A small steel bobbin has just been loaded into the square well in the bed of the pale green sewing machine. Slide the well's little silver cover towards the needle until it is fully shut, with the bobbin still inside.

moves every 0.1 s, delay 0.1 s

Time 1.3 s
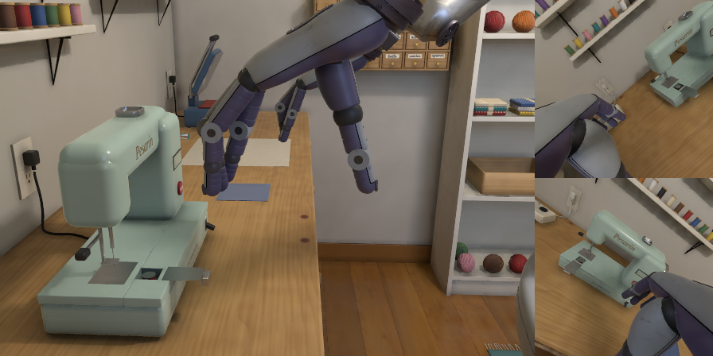C518 R522550462500600500401500516106t516488636i528615637m506616638r482616634 L505533357500600500599500483105t517512636i528385637m506384638r482384634

hold
Rt508504501i500504499m500501500
Rt541529501i502517492m500512499r500505499
Rt563562485i503527485m500527494r498516494
Rt554589463i504537472m500542482r497530486
Rt510594449i503526478m500539477r497529483
Rt484566461m500523484r497527479
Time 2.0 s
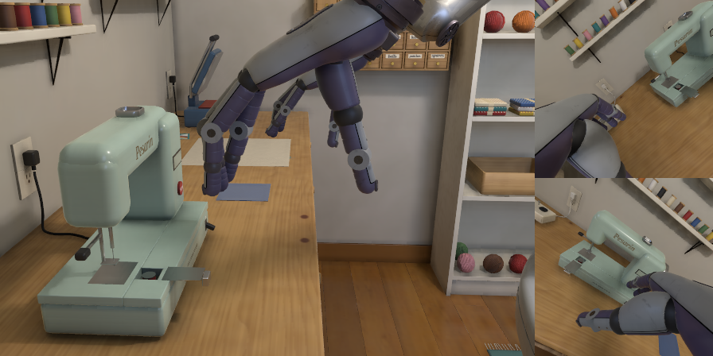C518 R522550462500600500401500516081t582546622i532643622m506643631r481633628 L505533357500600500599500483105t517512636i528385637m506384638r482384634

Rt478533480m500509491r499511490
Rt488510495i500498502m500500499
Rt495493507i497473522m500475518r501488510
Rt491476513i493437533m500421525r505447525
Rt481461512i491413525m500390499r509399506
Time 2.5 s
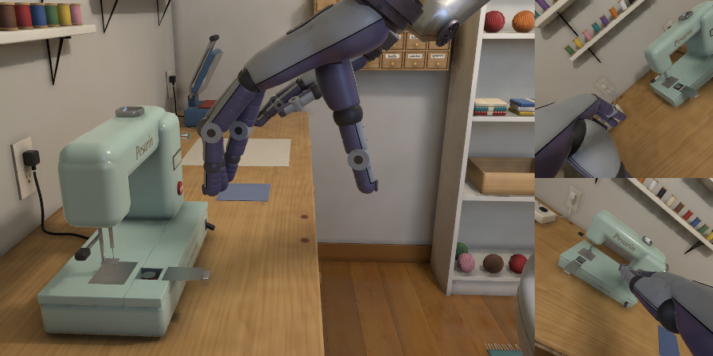C518 R522550462500600500401500516029t564610586i532650615m506661620r479653614 L505533357500600500599500483105t517512636i528385637m506384638r482384634

Rt468453499i493428508m500402465r509395470
Rt470461494i496459497r505433460
Rt481476493i499486497
Rt490491495i500497499m500495492r500494490
Rt495497496i500497499r500497491
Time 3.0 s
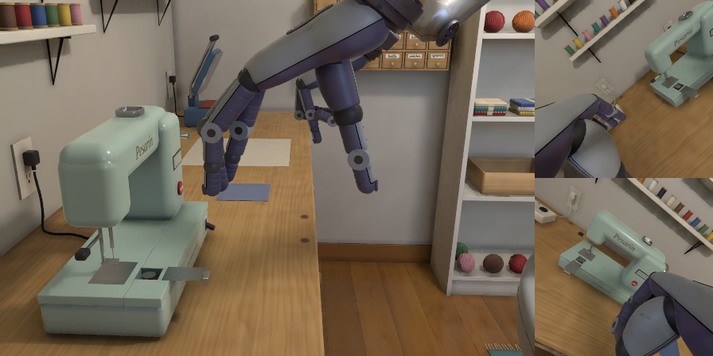C518 R522550462500600500401500516000t529552593i523558639m505538602r489534597 L505533357500600500599500483105t517512636i528385637m505384638r482384634

R496505496500500501500t497498498i500495498m500499498
R491512490501501503500
R485519484501501504500t499499499
R480526478501501505500i500497499
R477530475501502507500
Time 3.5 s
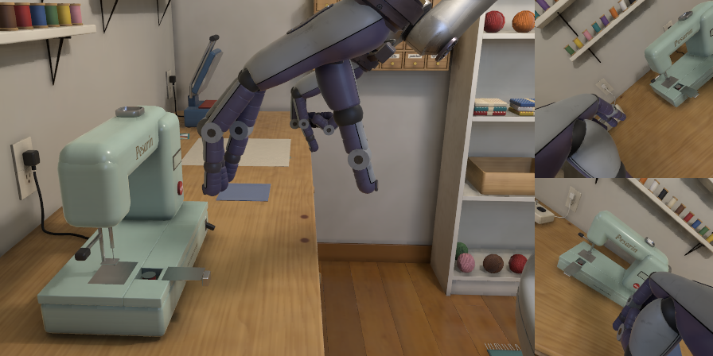C518 R518554458497600501402497517000t524549589i522552637m506536599r489531589 L505533357500600500599500483105t517512636i528385637m506384638r482384634

R476531473501502507500
R476531472501501507500i500500501
R475532472501501508500
R475532473501501508500i500502501
R475531473501502507500
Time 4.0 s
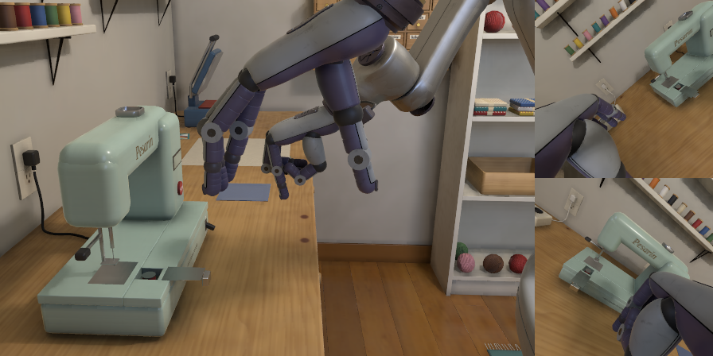C518 R505571444485599504403484519000t524548588i522550636m506536599r489531588 L505533357500600500599500483105t517512636i528385637m505384638r482384634

R475531473501502507500
R475532473501501508500
R476530474501501508500
R479528476501501507500
R483523481500501505500
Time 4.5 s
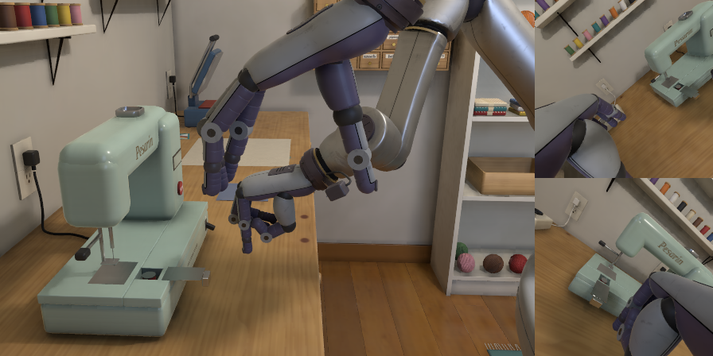C518 R491588429472596507407472521000t524548588i522552637m505536599r489531588 L505533357500600500599500483105t517512636i528385637m505384638r482384634

R487517486500501504500
R492509491
hold
hold
R500500501
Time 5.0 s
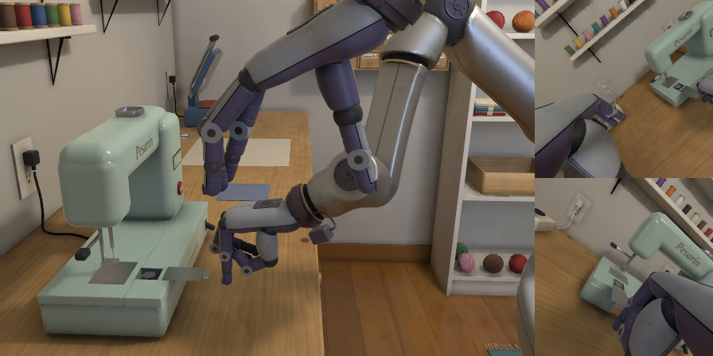C518 R485596423467594508409466523000t524548588i522552637m505536599r489531588 L505533357500600500599500483105t517512636i528385637m506384638r482384634

R495500501
R490500501
R488500501
R488500501
R486500501
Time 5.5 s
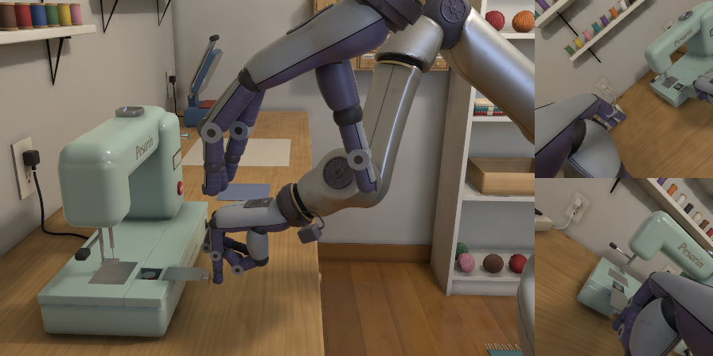C518 R481596423467594508409466523000t524548588i522552637m505536599r489531588 L505533357500600500599500483105t517512636i528385637m505384638r482384634

R484500501
R483500501
R483500501
R483499501
R485499501i500501500
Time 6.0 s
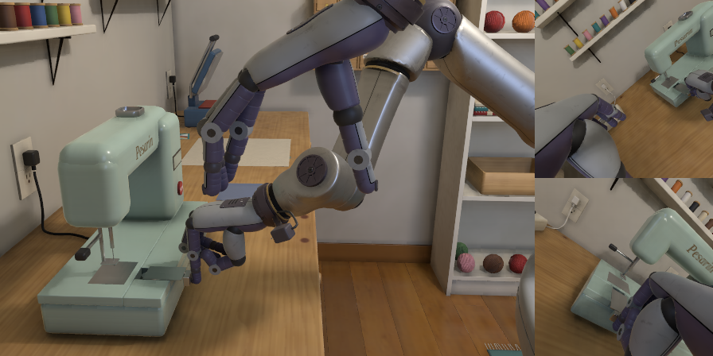C518 R472596424467594508409466523000t524548588i522551637m506536599r489531588 L505533357500600500599500483105t517512636i528385637m506384638r482384634

R489500501
R492500501
hold
R498500500i500506502
hold
Ri501508503
R500500500i501509503
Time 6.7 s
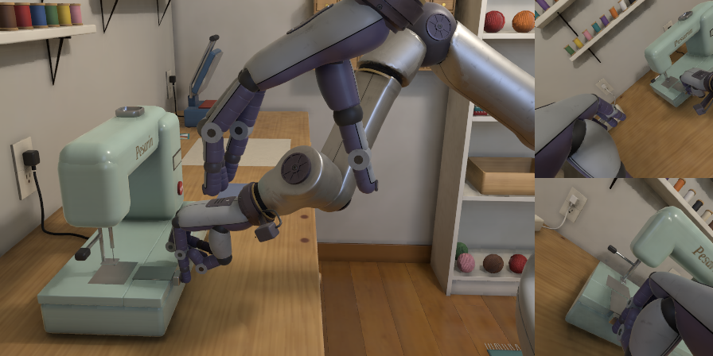C518 R468596424467594508409466522000t524548588i522547635m506536598r489531588 L505533357500600500599500483105t517512636i528385637m505384638r482384634

R506499500i501510504
R514496499i501510504
R523486498i501508502
R530475498i500499500
R531464498i500495499
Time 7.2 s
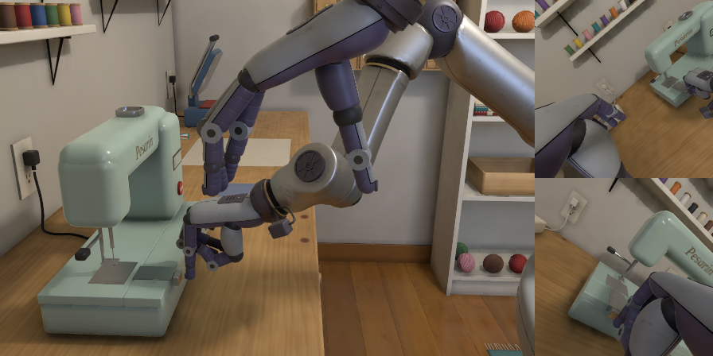C518 R473593424467594508409466522000t524548588i523557639m506536598r489531588 L505533357500600500599500483105t517512636i528385637m506384638r482384634

R529459498
R522464499i500497499
R515473499
R508485499
hold
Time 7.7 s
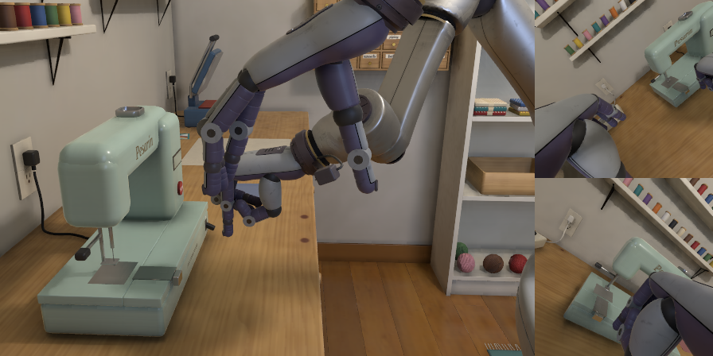C518 R486575423466594508409466523000t524548588i522552637m506536598r489531588 L505533357500600500599500483105t517512636i528385637m506384638r482384634

hold
hold
hold
hold
hold
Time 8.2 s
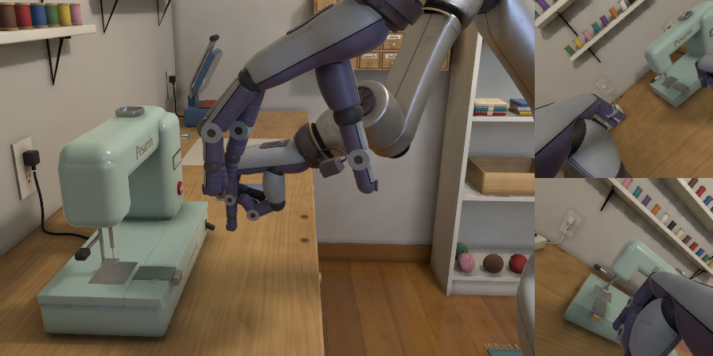C518 R487574423467594508409466522000t524548588i522552637m505536598r489531588 L505533357500600500599500483105t517512636i528385637m505384638r482384634

hold
hold
hold
hold
hold
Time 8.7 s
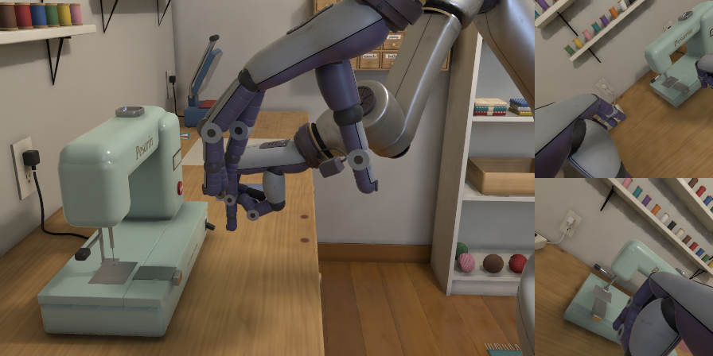C518 R487574423467594508409466523000t524548588i522552637m505536598r489531588 L505533357500600500599500483105t517512636i528385637m506384638r482384634

done
